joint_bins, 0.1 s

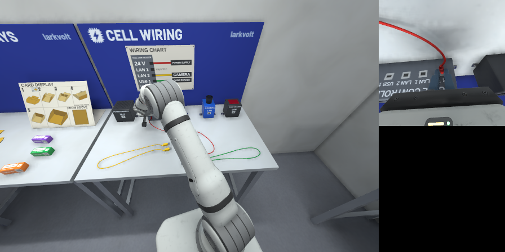R joints -19 45 83 -48 26 70, 787 169 66, 60 -14 -79, 22 98 0, 11. Torso joints 417. Base. Head -16 43. Camera 2 127 654, 70 -21 -68, -28 -96 0

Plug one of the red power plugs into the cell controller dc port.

128 129 127 127 128 129 0 128 128 128 128 128 128
